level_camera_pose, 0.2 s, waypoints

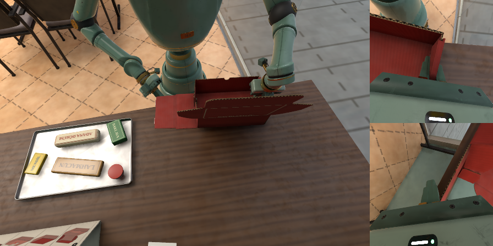R -129 714 531, 64 50 -59, 63 -78 2, 0. L 274 654 508, -1 94 35, 100 0 3, 9. Base. Camera 1482, -4 86 50, 100 5 0
R468679383564550441563422502000 L569663377499594535600500503009 B500500500

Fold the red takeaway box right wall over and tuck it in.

R467677383563550441563422502000 L569665378499592539600500502002
